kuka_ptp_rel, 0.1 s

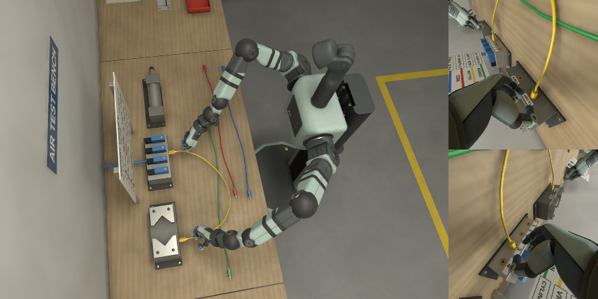R joints 129 2 36 96 18 10 -86, 605 -13 90, 62 -31 -72, 28 95 -17, 16, tips 14 19 91, 14 60 92, 5 36 62, -8 34 55. L joints 136 41 -7 82 -22 -21 -121, 609 426 89, 63 31 -72, -27 95 17, 17, tips 14 -19 91, 14 -59 91, 5 -37 62, -8 -34 55. Torso joints 695. Base. Camera 620 645 1522, -12 -38 -92, -98 17 6

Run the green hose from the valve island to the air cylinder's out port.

R: PTP_REL {A1 0.46, A2 -0.66, A3 1.29, A4 1.55, A5 4.48, A6 1.60, A7 5.04}
R: GRIP(16.0)
L: PTP_REL {A1 1.76, A2 -0.11, A3 -1.05, A4 2.56, A5 1.96, A6 3.28, A7 1.59}
L: GRIP(16.6)
